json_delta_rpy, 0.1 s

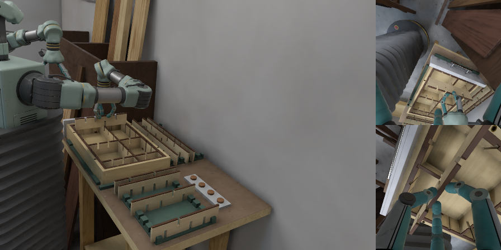R 481 -86 128, 6 6 -100, -48 -87 -8, 22, tips 0 -10 147, 22 9 146, -21 8 146. L 423 171 265, 0 -1 -100, 89 45 0, 142, tips 0 109 127, 95 -55 129, -95 -55 129. Base. Camera -713 -1085 715, 85 38 -37, 44 -89 11

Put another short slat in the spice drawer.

{"right": {"grip": 0.05}}
